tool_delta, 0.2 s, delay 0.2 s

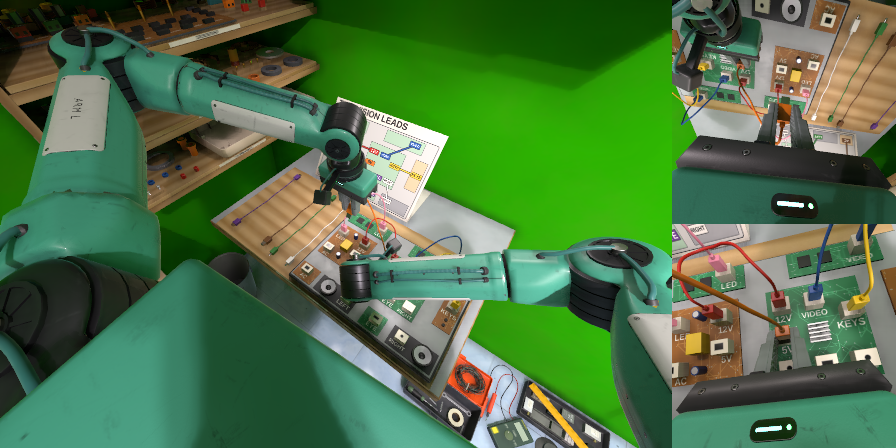R 129 634 367, 41 74 53, 78 1 -62, 17. L 34 441 422, 11 98 14, -78 0 62, 17. Base. Head 32 50. Camera 709, 0 77 64, 100 0 0

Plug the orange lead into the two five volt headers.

R492500511500499500483 L500500500500500500483 B500500500 E500500
